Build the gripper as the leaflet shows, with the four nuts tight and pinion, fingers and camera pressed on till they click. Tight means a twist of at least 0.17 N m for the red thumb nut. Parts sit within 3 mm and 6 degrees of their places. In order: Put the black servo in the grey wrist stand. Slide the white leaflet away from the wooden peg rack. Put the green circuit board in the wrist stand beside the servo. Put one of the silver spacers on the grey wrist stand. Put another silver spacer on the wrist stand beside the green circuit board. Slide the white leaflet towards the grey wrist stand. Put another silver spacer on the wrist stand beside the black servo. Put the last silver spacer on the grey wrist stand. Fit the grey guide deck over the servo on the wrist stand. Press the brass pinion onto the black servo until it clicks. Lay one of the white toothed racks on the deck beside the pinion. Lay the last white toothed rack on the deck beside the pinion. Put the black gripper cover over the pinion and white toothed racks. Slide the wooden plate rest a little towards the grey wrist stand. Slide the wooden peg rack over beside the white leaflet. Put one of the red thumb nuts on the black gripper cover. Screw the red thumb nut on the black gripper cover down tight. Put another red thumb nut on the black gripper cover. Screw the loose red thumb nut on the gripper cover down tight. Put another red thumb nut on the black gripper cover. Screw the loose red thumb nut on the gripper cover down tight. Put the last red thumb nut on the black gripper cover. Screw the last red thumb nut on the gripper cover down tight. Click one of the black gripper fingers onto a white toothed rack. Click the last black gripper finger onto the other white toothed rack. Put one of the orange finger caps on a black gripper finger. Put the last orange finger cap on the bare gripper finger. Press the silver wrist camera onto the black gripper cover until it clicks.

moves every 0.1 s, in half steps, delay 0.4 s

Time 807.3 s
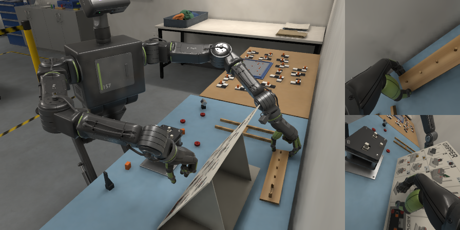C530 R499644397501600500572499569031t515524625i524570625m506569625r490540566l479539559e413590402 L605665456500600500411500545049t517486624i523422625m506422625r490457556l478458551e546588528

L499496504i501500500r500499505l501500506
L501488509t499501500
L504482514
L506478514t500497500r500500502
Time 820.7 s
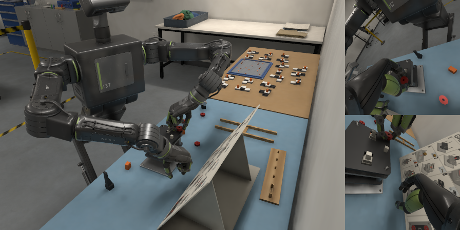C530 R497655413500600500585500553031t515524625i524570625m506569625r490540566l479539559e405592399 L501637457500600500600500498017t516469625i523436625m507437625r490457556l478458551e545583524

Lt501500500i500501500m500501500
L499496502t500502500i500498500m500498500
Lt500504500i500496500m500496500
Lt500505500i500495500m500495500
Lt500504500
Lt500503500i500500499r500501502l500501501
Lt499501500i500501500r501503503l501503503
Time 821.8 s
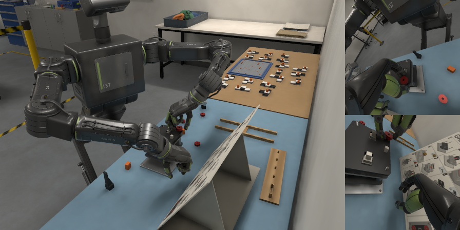C530 R497655413500600500585500553031t515524625i524570625m506569625r490540566l479539559e405592399 L501637457500600500600500498029t516475625i524432625m507431626r490459557l478459552e545583524

L497490501500436500500r500500502
L499492504500414500500r500500502e509480566
L499494504500408500500r500500502e507472571
L497496503497414501500r500500502e498458552
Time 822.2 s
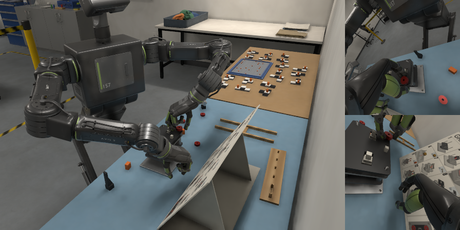C530 R497655413500600500585500553031t515524625i524570625m506569625r490540566l479539559e405592399 L501636457500600499599500510029t515475625i524432625m507431626r490460562l479461558e546582527

L496498501498420499500r500500502e491432535
R498498499 L497498501500428500500e486432517
L496498501500434500500
L496498501500438500500
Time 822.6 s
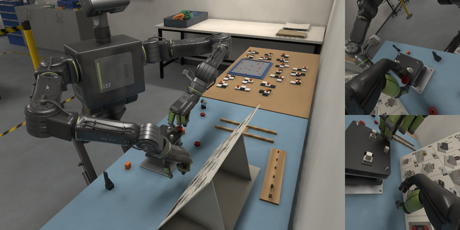C530 R497655413500600500585500553031t515524625i524570625m506569625r490540566l479539559e405592399 L501635457501600499573500568029t515475625i524431625m507432626r490460565l479461559e547576541

L497498501500438500500
L497498501500434500500
L496496499498430499500
L496496499498424499500
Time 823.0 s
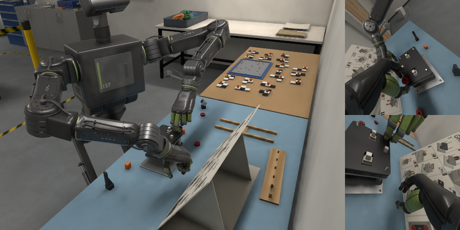C530 R497655413500600500585500553031t515524625i524570625m506569625r490540566l479539559e405592399 L501635457501600500530500595029t515475625i524431625m507432626r490460566l479461559e544565543

L496498499500412500500e487484422
L496498499500404500500
L496498499498398499500e464482388
L496500499500396500500
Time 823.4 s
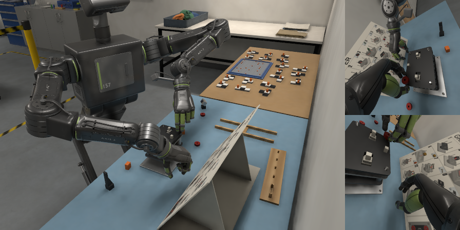C530 R497655413500600500585500553031t515524625i524570625m506569625r490540566l479539559e405592399 L501635457501600500478501598029t515475625i524431625m507432626r490460566l479461559e544564536

L496500499502396501500e451496396
L497504501503402499500t500493500i500505500m500506500
L497506501503420499500
L497506503500446500500t500493500i500505500m500506500e469498459
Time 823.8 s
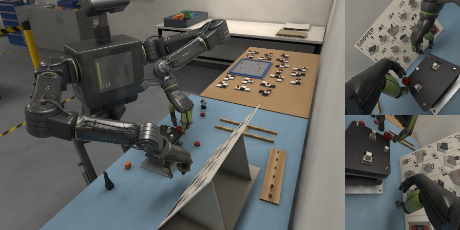C530 R497655413500600500585500553031t515524625i524570625m506569625r490540566l479539559e405592399 L500635457500600499417501556029t515475625i524431625m507432626r490460566l479461559e537561514

L499502504500474500500t500499499i500506500m500501499e480480483
L499500502t500499499i500506500
L499500502502498501500t500494498i500501499m499504498
L499500502502508501500t501488497i499502498m499506498r500500498l500499499e497494501
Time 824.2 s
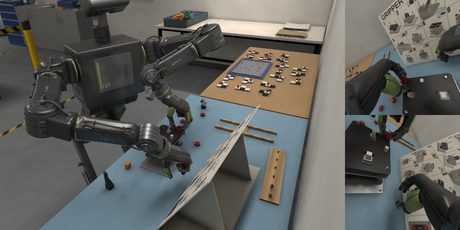C530 R497655413500600500585500553031t515524625i524570625m506569625r490540566l479539559e405592399 L500637457501600499400501500020t515471625i524435626m507436626r490460566l479461559e529561500

L497500501500532500500t501486497i499503498m500507498r500500497l500500497
L499498504500558500500i499504499l501500497
L501498504500582500500i499505499r500500497l501500497
L501500503500596500500r500500497l501499497
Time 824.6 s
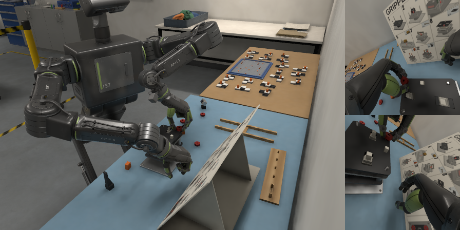C530 R497655413500600500585500553031t515524625i524570625m506569625r490540566l479539559e405592399 L500637457501600500400501499018t515470624i524437625m506437625r490460566l479461559e528559499

L501500503500602500500t500487496i499506498m499507498
L501498503500604500500t500485495i499507498m499508497r500500497l500500498
L501498503500604500500t500484495r500499497l500500498e539520615
L501500503500598500500l500500498
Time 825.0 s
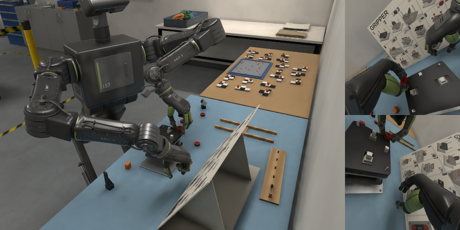C530 R497655413500600500585500553031t515524625i524570625m506569625r490540566l479539559e405592399 L500637457501600500416501554017t516469625i524437625m507437625r490460562l479461555e535559512

L501500503499584502500r500499498l500499498e512506575
L501500503499574502500
L501500503500568500500
L501500503500562500500r499499499l500499499
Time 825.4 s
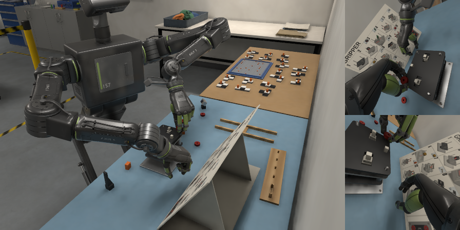C530 R497655413500600500585500553031t515524625i524570625m506569625r490540566l479539559e405592399 L500637457501600500477500597016t516469624i524437625m506437625r490459558l479460553e543562534

L502500501501556503500e506520506
L500498500501554503500e515548505
L500498500499560502500t499485496i499508498r500498499e519572500
L500500500500570500500e516584482
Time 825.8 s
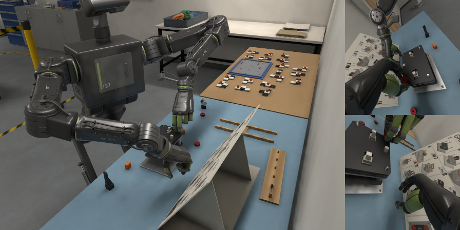C530 R497655413500600500585500553031t515524625i524570625m506569625r490540566l479539559e405592399 L500637457501600499530500595016t516468624i524436625m506437625r490459557l479459552e543561541

L500498500502576501500e510574468
L500498500502588501500
L498500499502596501500
L498500499502586501500t498487495i498509497
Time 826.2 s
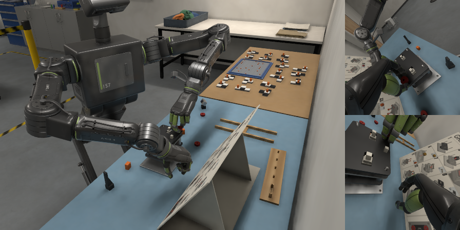C530 R497655413500600500585500553031t515524625i524570625m506569625r490540566l479539559e405592399 L501637457501600499569500572016t516468625i524436626m506437625r490457556l478459551e546575541

L498498499502566501500e488506439
L497498501502538501500
hold
L500498500500502500500
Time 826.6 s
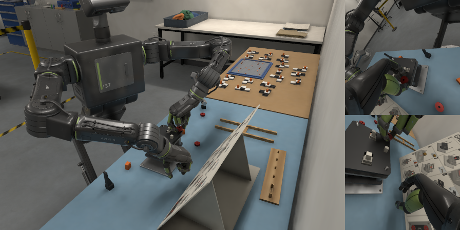C530 R497655413500600500585500553031t515524625i524570625m506569625r490540566l479539559e405592399 L501637457501600499599500515016t516468625i524436626m506437626r490457556l478459551e546583528

hold
hold
Lt500488497i499506498m500506498
Lt500496499i500502499m500502499
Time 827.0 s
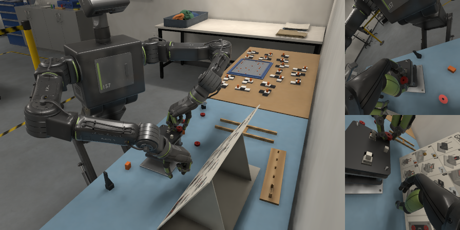C530 R497655413500600500585500553031t515524625i524570625m506569625r490540566l479539559e405592399 L501637457500600499600500498016t515468624i524437625m506437625r490457556l478459551e545583524

Lt500501500i500499500m500499500
Lt500503500i500497500m500497500
L497496501t500505500i500496500m500496500
Li500496500m500496500
L497498501t500504500i500498500
Lr500500503l501502503
Lr500502506l500502505
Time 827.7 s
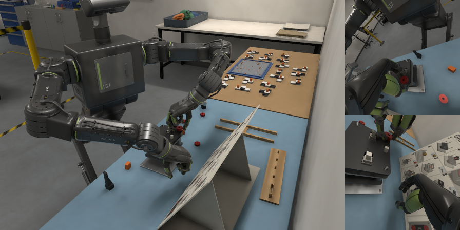C530 R497655413500600500585500553031t515524625i524570625m506569625r490540566l479539559e405592399 L501637457500600499600500498022t515471624i524433625m506434626r490457556l478459551e545583524

Li499500500r500502504l500501504
L497496501500498500500r500502506l500501502
L497494501500478500500l500500502
L499492502500452500500r500501505
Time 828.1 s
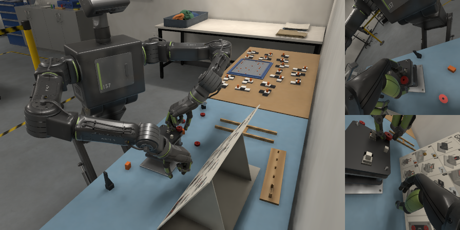C530 R497655413500600500585500553031t515524625i524570625m506569625r490540566l479539559e405592399 L501637457500600499600500498028t515475624i524431625m506431626r490457559l479460553e545583524

L499492504500426500500r500500502e510484560
L499492504500408500500l501500502e509474572
L497494503498410499500r500500501e504472562
L495496503498418499500e496450545
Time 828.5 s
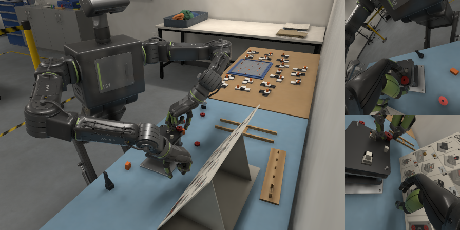C530 R497655413500600500585500553031t515524625i524570625m506569625r490540566l479539559e405592399 L501636457500600499599500516029t515475624i523431625m506431626r490460565l478461557e546583528

L496498501500424500500l500500502e490430526
L497498501500430500500
L497498503500436500500l500500501e490460505
L497498503499438502500
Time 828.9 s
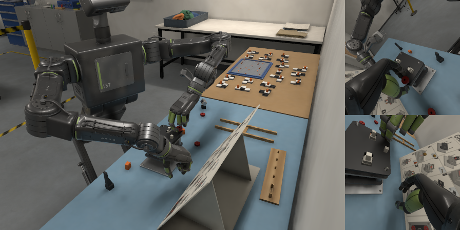C530 R497655413500600500585500553031t515524625i524570625m506569625r490540566l479539559e405592399 L501636457501600499568500573029t515475624i523431625m506431626r490460566l479461558e546575541

L496498501500436500500
L496498499500432500500
L497496497498426499500
L496498499498416499500e491490434
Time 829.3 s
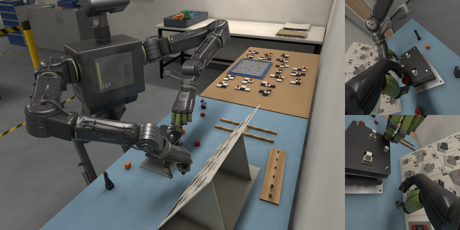C530 R497655413500600500585500553031t515524625i524570625m506569625r490540566l479539559e405592399 L501636458500600500525500597029t515475624i523431625m506431626r490460566l479461560e544565543

L496498499500406500500
L496498499500400500500e467480391
L496498499501398498500
L496500499501396498500e451490388
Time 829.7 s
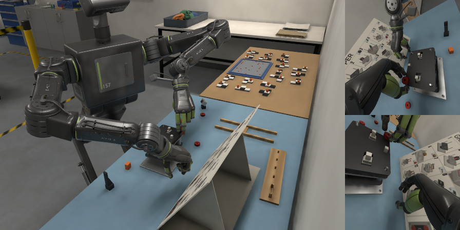C530 R497655413500600500585500553031t515524625i524570625m506569625r490540566l479539559e405592399 L500635457500600499470501595029t515475624i523431625m506431626r490460566l479461560e543564534

L497502501500396500500t500497500i500503500m500504499
L497504501502410501500t500495500i500504500m500506499
L497506501502432501500i500504500e462490448
L499504502503460499500t500496500i500504500m500504500
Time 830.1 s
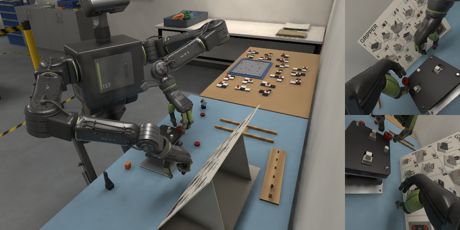C530 R497655413500600500585500553031t515524625i524570625m506569625r490540566l479539559e405592399 L500636457500600499412501548029t515475624i523431625m506431626r490460566l479461560e536561511

L499500504t500501500i500504500m501499500e487486489
Li500504500
Lt501497499i500501499m500501499
L499500502500518500500t501492498i499503499m500504499r500500498l500500498
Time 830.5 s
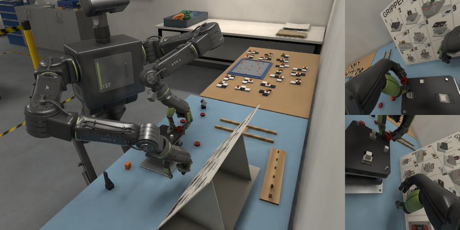C530 R497655413500600500585500553031t515524625i524570625m506569625r490540566l479539559e405592399 L500637457501600499400501498020t514471624i523436625m506436625r490460566l479461560e528560499

L497500501500544500500t501490498i499503499m500505499r500500497l501500497
L499498504500570500500t500493498m500503499
L501498504499592502500t500493498i500504499m500504499r500500497l501499497
L501498503499602502500t500492498i500505499r500500497
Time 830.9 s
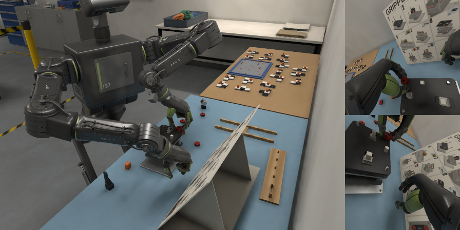C530 R497655413500600500585500553031t515524625i524570625m506569625r490540566l479539559e405592399 L500637457501600500400501502019t515471624i524437625m506436625r490460566l479461559e528559500

L501498503500604500500t500490497i499506498m500505498l500500498
L499498504500604500500t500488497i499506498r500500497l500500498
L499498504500602500500t500487497i499507498m499506498l500500498e531516608
L501498503500592500500r500500497l500499498
